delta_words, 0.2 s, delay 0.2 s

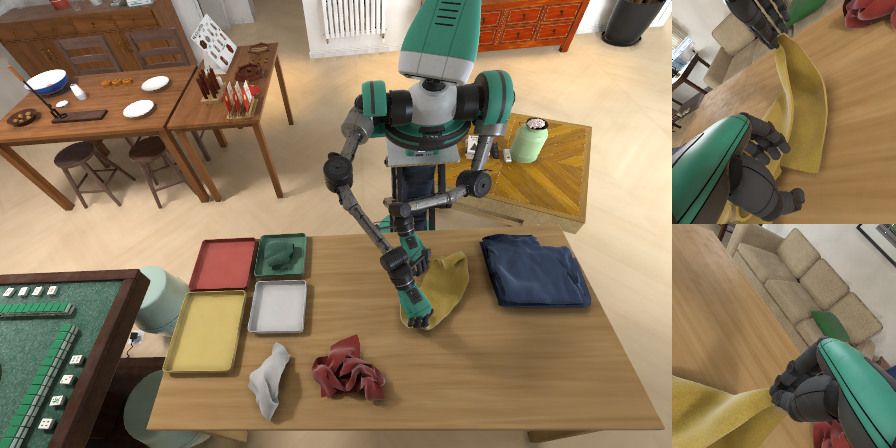R 167 978 377, 7 99 -13, 48 -15 -86, 0, tips 16 44 124, 22 48 124, 4 52 127, -13 47 122, -28 49 110. L 165 1034 589, 3 100 -6, -38 6 92, 44, tips 15 -17 124, 21 -77 125, 4 -76 125, -13 -77 121, -28 -78 109. Base. Camera 1108, -7 79 61, 100 9 0

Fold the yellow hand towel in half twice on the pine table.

R right 1 down 1 away 1 tipaway 0t502522490i498490495m501489495r500500500l500500500 L right 1 down 33 near 29 tipaway 2 ccw 5 tipleft 1 close 1t500500500i499500500m500500500l500500500 B500500500
